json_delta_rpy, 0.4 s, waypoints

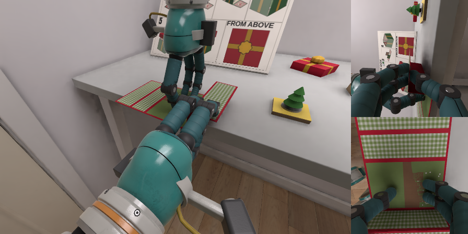R 450 32 17, 1 0 -100, 93 -37 1, 41, tips 0 -29 145, 12 28 147, -12 28 147. L 366 -6 38, 93 -38 0, 0 1 -100, 0, tips 0 6 144, 12 -6 146, -12 -7 146. Base. Head 8 38. Camera 187 12 171, 78 11 -61, 14 -99 0

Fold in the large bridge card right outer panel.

{"right": {"position": {"x": 0.1, "y": -0.9, "z": -2.9}, "rotation": {"roll": 0.0, "pitch": 0.4, "yaw": -0.1}, "grip": 0.34, "thumb": {"thumb_x": 0.0, "thumb_y": 0.2, "thumb_z": 0.5}, "index": {"index_x": 0.0, "index_y": 1.0, "index_z": -0.2}, "middle": {"middle_x": 0.0, "middle_y": 1.5, "middle_z": 0.6}}, "left": {"position": {"x": 2.9, "y": 7.9, "z": -0.4}, "rotation": {"roll": 0.0, "pitch": 0.1, "yaw": 0.0}, "thumb": {"thumb_x": 0.0, "thumb_y": -11.4, "thumb_z": -6.4}, "index": {"index_x": 0.0, "index_y": 10.5, "index_z": -4.7}, "middle": {"middle_x": 0.0, "middle_y": 10.9, "middle_z": -4.9}}, "base": {"forward": -0.1, "left": -0.1, "turn_left": 0.0}, "head": {"pan": -0.1, "tilt": -0.1}}
